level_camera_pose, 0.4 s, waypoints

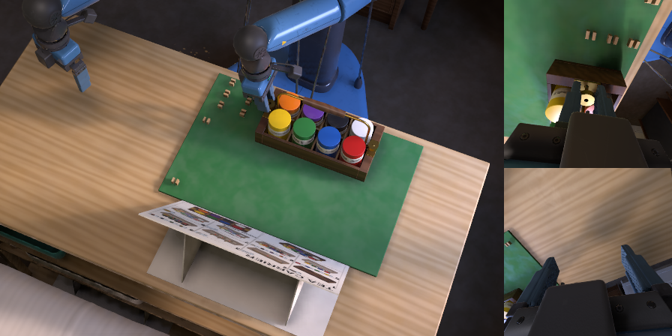R -411 1381 896, 0 100 0, -76 0 65, 94. L 30 1520 901, 16 99 -6, 39 0 92, 22. Base. Camera 1614, 0 90 43, 100 0 0
R397845474500600500424500565094 L508880475516599494539500592022 B500500500

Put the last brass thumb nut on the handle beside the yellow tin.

L508883475516599493541500591015
